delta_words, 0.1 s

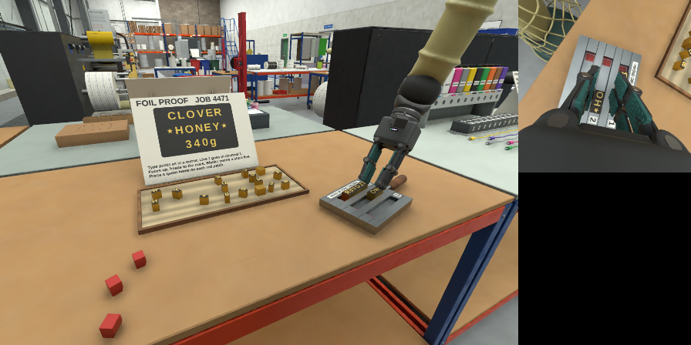R 282 271 536, -43 84 -34, -63 -1 78, 29. Base. Camera 1210, 0 43 90, 100 0 0

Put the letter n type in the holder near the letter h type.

R left 6 up 2 near 1 tipaway 0 B500500500
